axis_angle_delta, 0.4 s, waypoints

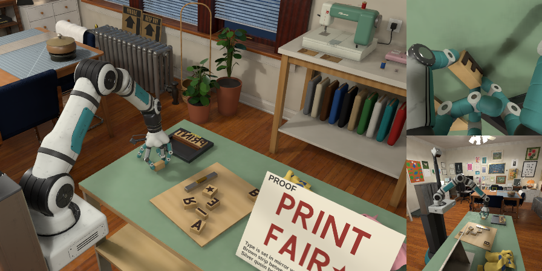R 619 122 26, -3 -22 -98, 99 -12 0, 36, tips 0 -47 146, 112 -36 129, 8 13 148, -8 13 149, 20 7 94. Base. Camera -298 -827 1044, 65 52 -56, 63 -78 1

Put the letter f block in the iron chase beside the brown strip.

position: -0.1 -0.1 0.8; rotation: 0.96 -0.22 -0.15 3.3; gripper: 2.1; thumb: 0.0 2.3 -0.7; index: 0.0 0.0 0.0; middle: -0.4 -1.3 -0.7; ring: 0.5 -1.3 -0.7; little: 0.0 0.0 0.0
base: 0.0 0.0 0.0
